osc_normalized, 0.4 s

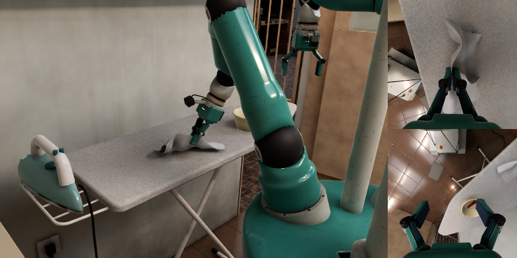R 435 57 1140, 0 0 -100, 0 100 0, 96. L 355 397 937, -7 44 -90, 86 49 17, 2. Camera -657 382 1386, 93 1 -38, 2 -100 2

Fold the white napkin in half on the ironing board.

[0.000, 0.000, 0.000, 0.000, 0.000, 0.000, -1.00, -0.018, -0.020, -0.021, -0.077, -0.046, 0.059, 0.89]
